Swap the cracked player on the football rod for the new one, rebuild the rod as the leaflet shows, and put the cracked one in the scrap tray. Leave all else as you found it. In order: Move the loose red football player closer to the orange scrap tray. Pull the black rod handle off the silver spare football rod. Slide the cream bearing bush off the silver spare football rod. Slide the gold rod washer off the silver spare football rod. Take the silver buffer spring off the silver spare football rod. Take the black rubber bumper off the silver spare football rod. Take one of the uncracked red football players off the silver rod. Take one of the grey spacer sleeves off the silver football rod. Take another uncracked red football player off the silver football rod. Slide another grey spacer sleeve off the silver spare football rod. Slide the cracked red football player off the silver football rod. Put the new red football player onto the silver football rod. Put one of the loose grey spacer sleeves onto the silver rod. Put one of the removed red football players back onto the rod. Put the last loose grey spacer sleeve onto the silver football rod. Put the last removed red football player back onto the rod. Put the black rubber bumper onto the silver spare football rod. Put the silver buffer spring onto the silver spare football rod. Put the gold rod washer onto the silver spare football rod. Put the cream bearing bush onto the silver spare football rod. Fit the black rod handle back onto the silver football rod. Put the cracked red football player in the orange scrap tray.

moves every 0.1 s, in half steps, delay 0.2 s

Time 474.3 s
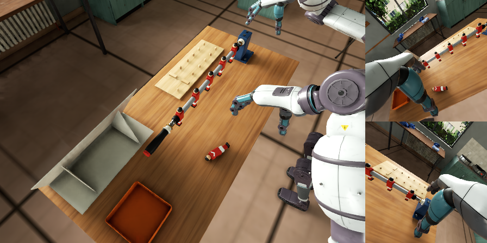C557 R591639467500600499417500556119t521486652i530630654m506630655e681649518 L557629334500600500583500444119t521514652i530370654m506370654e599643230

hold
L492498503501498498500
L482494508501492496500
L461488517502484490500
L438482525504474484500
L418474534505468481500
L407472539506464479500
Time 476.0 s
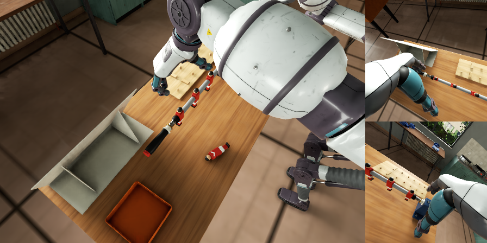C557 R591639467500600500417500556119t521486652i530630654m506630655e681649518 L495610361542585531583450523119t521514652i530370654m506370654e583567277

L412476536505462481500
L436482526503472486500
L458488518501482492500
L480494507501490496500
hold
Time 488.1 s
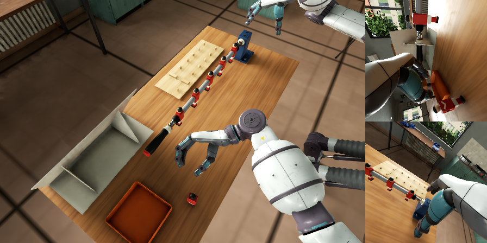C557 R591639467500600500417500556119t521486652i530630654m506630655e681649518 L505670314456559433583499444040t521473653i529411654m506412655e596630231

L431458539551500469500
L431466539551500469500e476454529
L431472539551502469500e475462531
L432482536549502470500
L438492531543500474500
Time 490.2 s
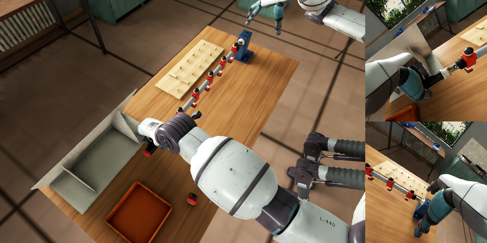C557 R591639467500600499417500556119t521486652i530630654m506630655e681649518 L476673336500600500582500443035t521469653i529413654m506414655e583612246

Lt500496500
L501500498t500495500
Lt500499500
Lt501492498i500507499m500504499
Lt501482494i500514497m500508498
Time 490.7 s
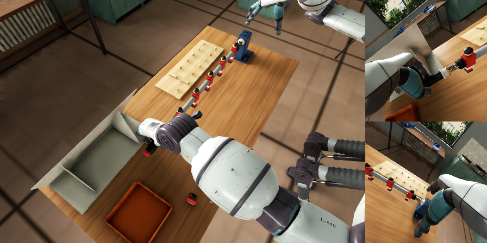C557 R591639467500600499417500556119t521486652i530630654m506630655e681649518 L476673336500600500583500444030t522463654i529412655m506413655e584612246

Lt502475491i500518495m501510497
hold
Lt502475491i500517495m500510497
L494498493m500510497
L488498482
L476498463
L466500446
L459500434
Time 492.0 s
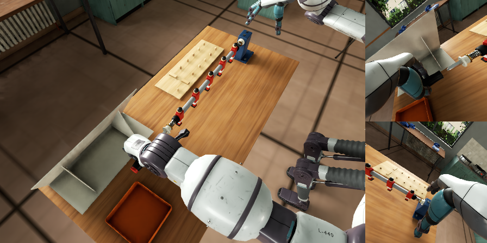C557 R591639467500600499417500556119t521486652i530630654m506630655e681649518 L466673318500600500583500444026t522461653i530415654m506415654e585614244

L592544506
L612554510
L608558510
L589556509
L557556508
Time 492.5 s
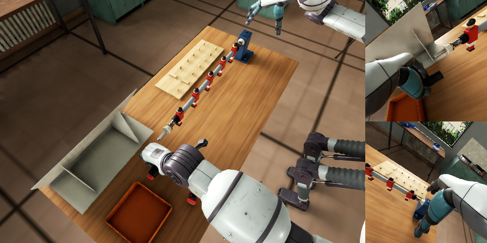C557 R591639467500600499417500556119t521486652i530630654m506630655e681649518 L483682317499600500583500444026t522461653i530415654m506415654e595627233

L530556505
L510548502
L502536501
L500522500
hold
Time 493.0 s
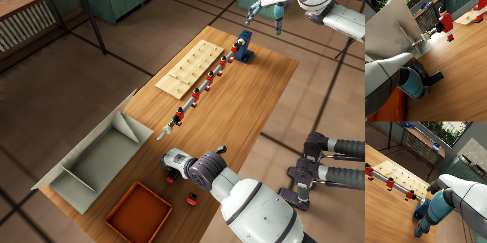C557 R591639467500600499417500556119t521486652i530630654m506630655e681649518 L496696319500600500583500444026t522461653i530415654m506415654e602639227

hold
hold
L500502500
L500506500
L501510498
L501512498
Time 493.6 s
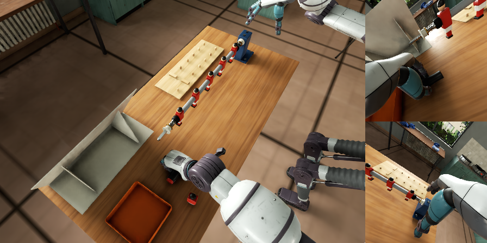C557 R591639467500600499417500556119t521486652i530630654m506630655e681649518 L496699319500600500583500444026t522461653i530415654m506415654e602639227

L500512500
L500500500
hold
hold
hold
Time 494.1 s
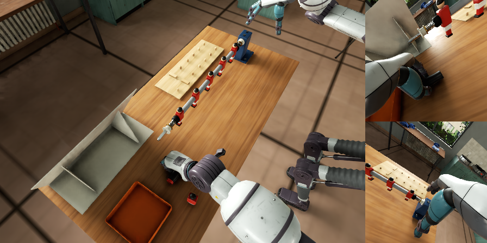C557 R591639467499600499417500556119t521486652i530630654m506630655e681649518 L497700319500600500583500444026t522461653i530416654m506415654e602639227

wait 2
Lt501482494i500511497m500507498
Lt500495499i500503500m500502500
Lt500501500i500499500m500499500
hold
Li500499500m500499500
Lt500500499m500499500
Lt500503500i500497500m500497500
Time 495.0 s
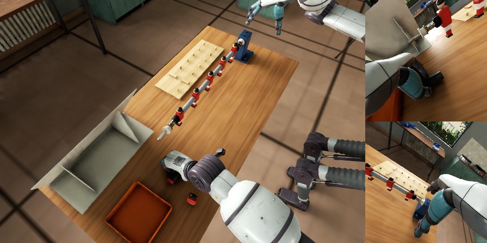C557 R591639467500600499417500556119t521486652i530630654m506630655e681649518 L497700319500600500583500444030t522464653i530414654m506413654e602639227

Lt500508500i500494500m500495500
Lt500509500m500496500
Lt500506500i500498500m500499500
L500496500i500501500m500501500
L500482500i500502500m500502500
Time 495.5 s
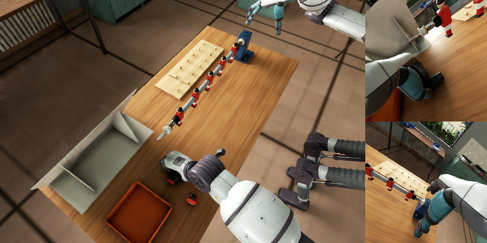C557 R591639467500600499417500556119t521486652i530630654m506630655e681649518 L497700319500600500583500444042t522471653i530408654m506409654e602639227

L500464500i500502500
L502440501i500502500
L502424501
L500432500
L500454500
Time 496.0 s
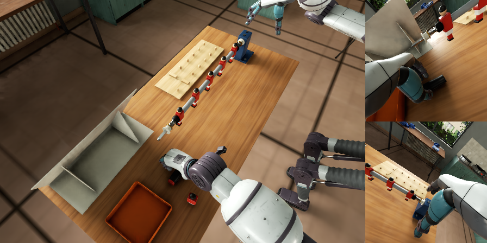C557 R591639467500600499417500556119t521486652i530630654m506630655e681649518 L497694319500600500583500444042t522473653i530410654m506410654e603639227

L500480500
hold
hold
Li500499500
Lt500506502i499493502m500506497
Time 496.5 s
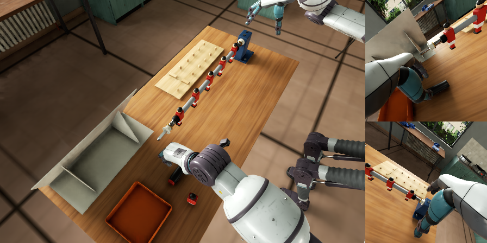C557 R591639467500600499417500556119t521486652i530630654m506630655e681649518 L497683319500600500583500444042t522473653i530411654m506410654e602639227

Lt499518503i496482503m501524482
Lt500531500i494470500m502532462
Lt500532497i493472497m502526452
Lt500523496i495480496m502509465
Li498490497m501500480
Lt500504499m500500491
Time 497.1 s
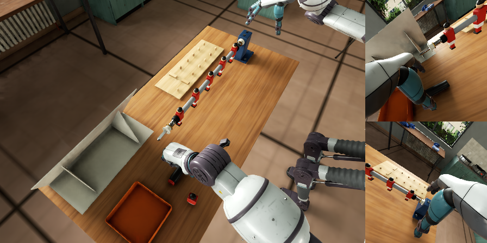C557 R591639467500600499417500556119t521486652i530630654m506630655e681649518 L497683319500600500583500444075t521507653i523377655m508445607e602638227

Lm500501495
hold
hold
hold
L496498500502496494500t500497501i499510502
L492498503505490487500t500494502i499513502
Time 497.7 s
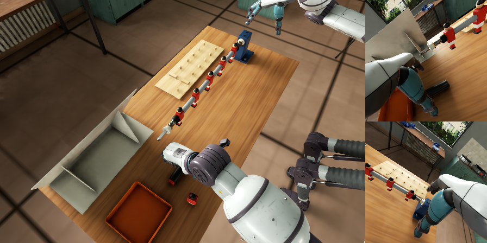C557 R591639467500600499417500556119t521486652i530630654m506630655e681649518 L497683319500600500583500444086t521514652i522371653m508445593e602638227

L484494507508482475500t501491501i500514501
L480494507511474466500t500490501i500511500
L476492508514470460500t500490500i500510500
L476496506515468456500t500490500i500510497
L474494505515466456500t500490499i501511491
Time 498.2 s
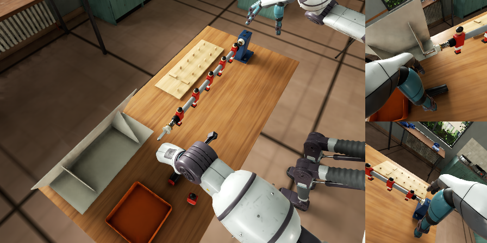C557 R591639467500600500417500556119t521486652i530630654m506630655e681649518 L494682320519598508589486456065t522503654i521389654m508445593e597630231

L474494507515466456500t500490499i502510486
L476494508514468458500t500491496i503509485
L478496506514468458500t501490489i501503492
L479496505514468458500t502489483i501503496e463480545
L479498505514468458500t502491484i501503498e460490547
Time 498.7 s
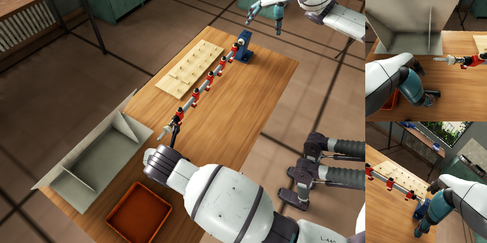C557 R591639467500600500417500556119t521486652i530630654m506630655e681649518 L489680323549582530587456479039t522486651i524407638m508445593e586615243

L479498505512468458500t501496491
L480498507514468458500t500497497
L481498505514468458500t500500502i500502499m500500499
L483500504515468456500t500501500i499500500
L483498506515468456500t500501500
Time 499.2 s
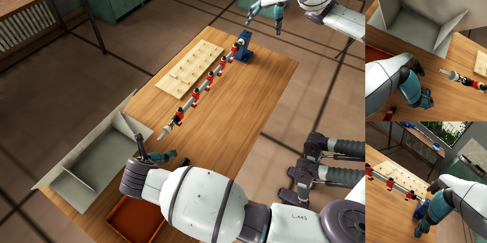C557 R591639467500600500417500556119t521486652i530630654m506630655e681649518 L485679325563555556568427495027t524475634i525410635m508445593e577612255

L483500506515468456500t500498500i500502500m500500499e477524532
L484498507514468458500t500500499i500499500m500500501e479538520
L485500505515468456500i500499500m500500501e487546512
Re500502500 L487498506515468456500t500499499e491546507
Re500504500 L489500506514470458500e496544500
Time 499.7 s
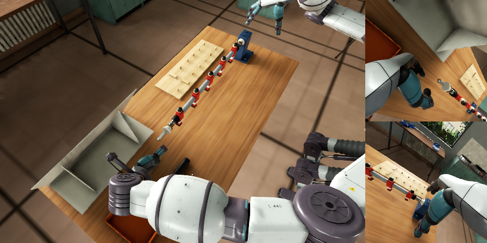C557 R591639467500600500417500556119t521486652i530630654m506630655e681649518 L480677328558523578537407500026t524475634i525411635m509445593e570617263

L495500517511476468500e502534494
L505498530510482476500
L518496548505490487500
L526498560502496494500
L529498567
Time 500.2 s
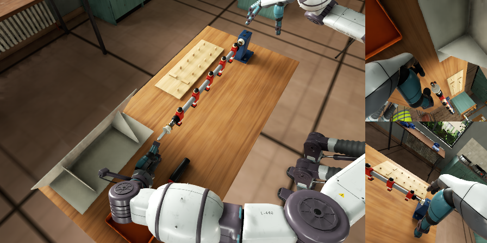C557 R591639467500600499417500556119t521486652i530630654m506630655e681649518 L479675333542499591508400495026t524474633i525410635m509445593e570626263

L528498565
L522498552
L518500537
L510500519
hold
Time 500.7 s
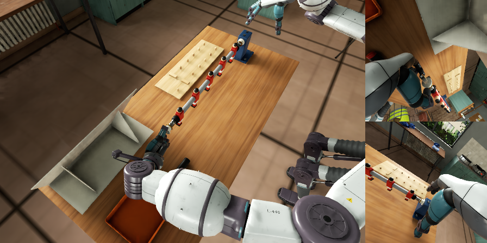C557 R591639467500600499417500556119t521486652i530630654m506630655e681649518 L486675349541498591507400495026t524474633i525410635m509445593e572624259

hold
hold
L497502501t500497500i500503500
L497502501500498500500t500495500i500505500
L497502501
Lt500497500i501505500
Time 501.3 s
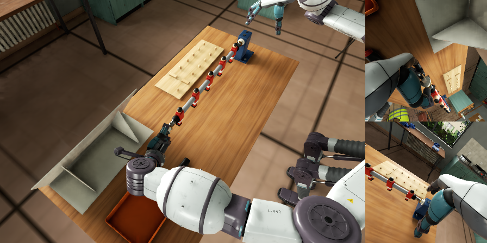C557 R591639467500600499417500556119t521486652i530630654m506630655e681649518 L486675350541499591507400495023t524472633i525412635m509445593e572624259

Lt500498500i501505500
Lt500498500i500501500
Lt500498500i500499500
Lt500501500i500502500
Lt500499499i501505499m500500497
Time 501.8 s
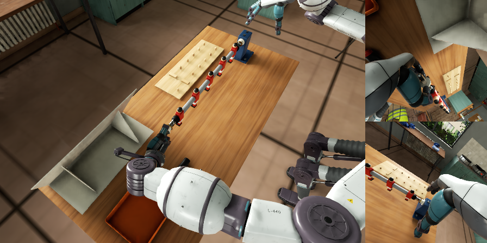C557 R591639467500600499417500556119t521486652i530630654m506630655e681649518 L486675350541498591507400495016t524468633i526416635m509445593e572624259

Lm500501496
Lt500497499i501505498m500501496
Lt500496499i500506498m500500496
Lt500495499m500500496
Li501507498m500500496
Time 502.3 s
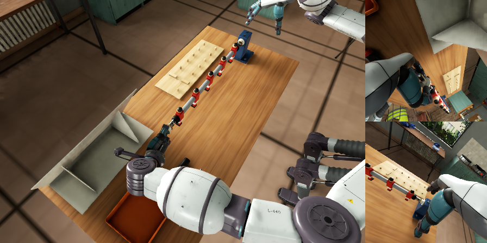C557 R591639467500600499417500556119t521486652i530630654m506630655e681649518 L486675350541498591507400495015t524467633i526418635m509446589e572624259

L499498497t500494498m500500496
L495498491t500493498i501508498m500500496
L485498477m500500496
L475500460t501495498i501507498m500499497
L465500447t501497498i501505498m500499498
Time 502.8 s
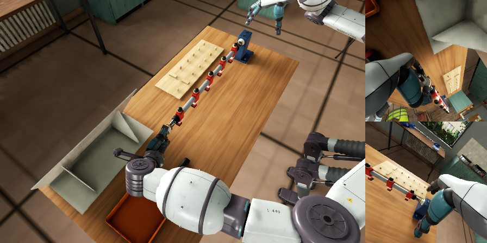C557 R591639467500600499417500556119t521486652i530630654m506630655e681649518 L485675349541498591507400495014t524466634i526419636m509446582e572624260

L461502441i501504498
L461502441m500500501
L463502442i501505498e475518537
L471502448497502503500t500496498m500499500e480522529
L484504459494506509500t500495498i501506498m500499499e492514516
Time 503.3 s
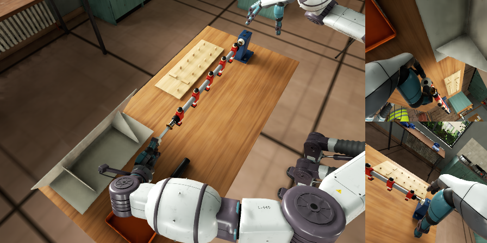C557 R591639467500600500417500556119t521486652i530630654m506630655e681649518 L476675335540498591507400495014t525466633i526419635m509445580e568625265

L510500476489510517500t500494498e507492481
L536500491482516525500t500495498m500500499e531476448
L558496501474520533500t500496498i501505499e551470419
L569496506472522538500i500504499
L570500508469524541500t499498498i500503499
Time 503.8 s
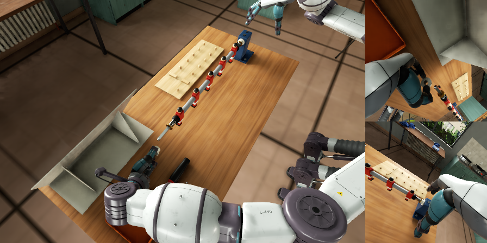C557 R591639467500600499417500556119t521486652i530630654m506630655e681649518 L477677328548513587521402504014t525466634i526420635m509444579e569626264

L567502511469526541500m500500501
L562504516469526541500t500497499m500501502
L561506520469524539500t500498499
L557508525469524539500t500497499
L552512527469526539500
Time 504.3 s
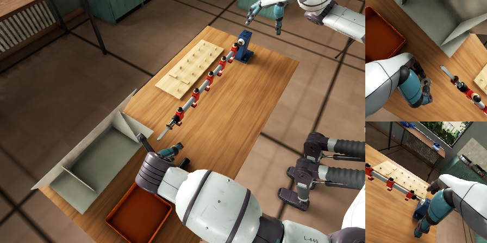C557 R591639467500600499417500556119t521486652i530630654m506630655e681650518 L495679330552553567557420519014t524466633i526419635m509445580e583623245

L547514529469526541500
L543516532469526541500
L542518536471526540500t500498498m500500501
L538522541471524540500
L533526541469524539500
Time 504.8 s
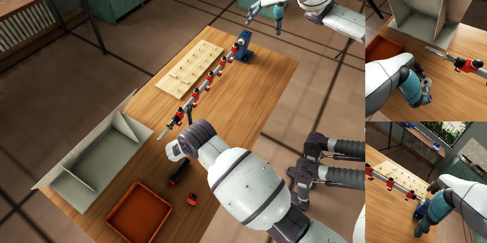C557 R591639467500600499417500556119t521486652i530630654m506630655e681650518 L507683336538585537586453520014t524466634i526419635m509445581e590625238

L530526544469524541500
L528528543472524538500
L525532540476522534500t500497499
L517540528482516525500t500498499m500500499
L510548517490510515500
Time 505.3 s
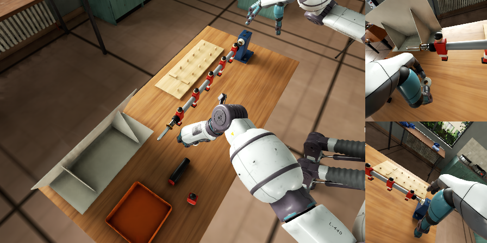C557 R591639467500600499417500556119t521486652i530630654m506630655e681650518 L514690345510599507599490508014t525466633i526419635m509445582e588624239

L504548506495504507500
L502542501
L500528500m500500501
hold
hold
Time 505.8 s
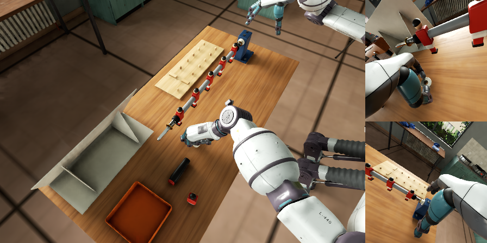C557 R591639467500600500417500556119t521486652i530630654m506630655e681650518 L515701348500600500600500502014t525466633i526419635m509445581e585623243

hold
L498504499t499499499i500502499
Lt499500500i500501500
L500504500t500501500i500499500
L500502500
